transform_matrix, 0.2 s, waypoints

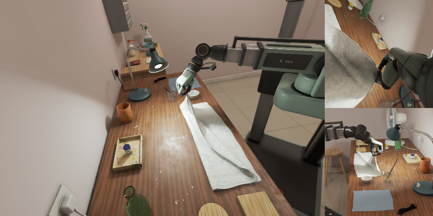R 335 -500 124, 2 -20 -98, 98 -20 6, 0, tips 17 37 106, 19 52 107, 7 45 62, -11 43 55. Camera 914 -93 567, -57 -58 -58, -63 77 -14
matrix: 0.207 0.978 0.016 0.335 0.958 -0.199 -0.204 -0.500 -0.197 0.057 -0.979 0.124; gripper: 0.000; thumb: 0.017 0.037 0.106; index: 0.019 0.052 0.107; middle: 0.007 0.045 0.062; ring: -0.011 0.043 0.055

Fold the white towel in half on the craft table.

matrix: 0.204 0.978 0.030 0.274 0.978 -0.202 -0.057 -0.476 -0.049 0.041 -0.998 0.104; thumb: 0.020 0.052 0.097; index: 0.023 0.038 0.098; ring: -0.010 0.043 0.056
